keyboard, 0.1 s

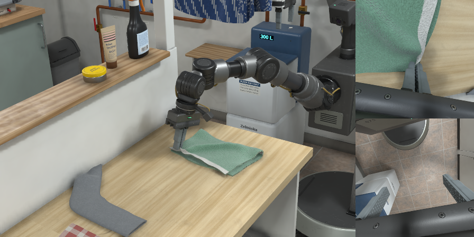R 425 672 2235, 0 100 0, -57 0 -82, 110. L -36 856 1532, -23 97 -11, -70 -24 -67, 3. Camera 879, -2 44 90, 100 4 0

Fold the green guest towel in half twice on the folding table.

L> a2 s2 l1 z21
